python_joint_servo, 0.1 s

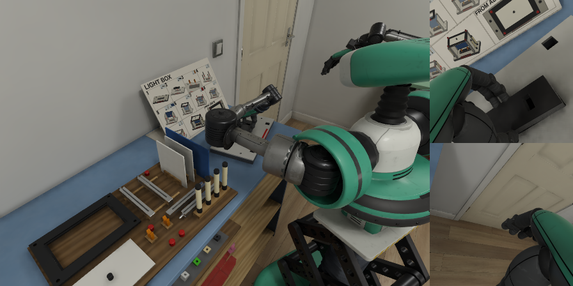R joints 12 109 21 122 97 -71 39, 446 -305 1132, 0 0 -100, 100 0 0, 96, tips 15 -12 123, 21 106 124, 4 106 125, -13 107 122, -28 104 102. L joints 98 28 -94 100 54 -97 106, 547 76 929, 0 0 -100, -82 -57 0, 37, tips 15 -19 124, 25 -72 125, 7 -72 126, -10 -43 56, -22 -42 51. Torso joints 231. Base. Camera -211 638 1554, 70 -38 -60, -48 -88 -1
right.servo_j([0.214, 1.906, 0.366, 2.121, 1.698, -1.231, 0.682])
right.gripper.move(0.096)
right.move_thumb(0.015, -0.012, 0.123)
right.move_index(0.021, 0.106, 0.124)
right.move_middle(0.004, 0.106, 0.125)
right.move_ring(-0.013, 0.107, 0.122)
right.move_little(-0.028, 0.104, 0.102)
left.servo_j([1.708, 0.485, -1.633, 1.740, 0.936, -1.691, 1.844])
left.gripper.move(0.037)
left.move_thumb(0.015, -0.019, 0.124)
left.move_index(0.025, -0.072, 0.125)
left.move_middle(0.007, -0.072, 0.126)
left.move_ring(-0.010, -0.043, 0.056)
left.move_little(-0.022, -0.042, 0.051)
torso.move(0.231)
base.move(0.000, 0.000, 0.000)

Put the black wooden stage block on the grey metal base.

left.servo_j([1.703, 0.484, -1.634, 1.736, 0.933, -1.692, 1.849])
left.gripper.move(0.022)
left.move_thumb(0.019, -0.058, 0.110)
left.move_index(0.021, -0.053, 0.120)
left.move_middle(0.006, -0.052, 0.118)
